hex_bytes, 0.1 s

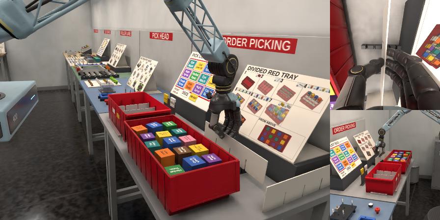R 249 386 894, 13 99 6, 90 -15 41, 0, tips 0 -12 175, 30 9 178, 0 9 177, -30 8 178. Base. Camera 508, 1 31 95, 100 -2 0

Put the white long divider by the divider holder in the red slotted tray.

7FC8007FB800800800FFF800800800800800800800800800800800800800800800
